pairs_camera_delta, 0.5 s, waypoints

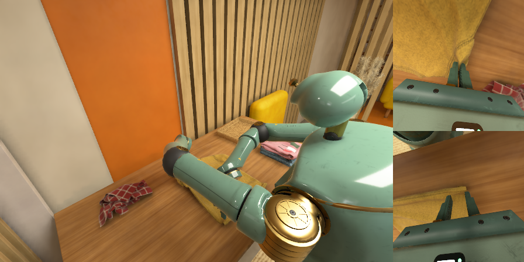R 123 328 731, 6 87 50, -75 37 -55, 30. L -79 236 944, -6 85 52, -71 33 -62, 5. Base. Camera 1477, -6 -87 -50

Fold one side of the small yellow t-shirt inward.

R: position x=+0 y=+0 z=+0 | L: position x=+6 y=-26 z=-5 rotation rx=-4.0 ry=-2.1 rz=+3.4 grip=-4 | base forward=+0 left=+0 turn_left=+0.0
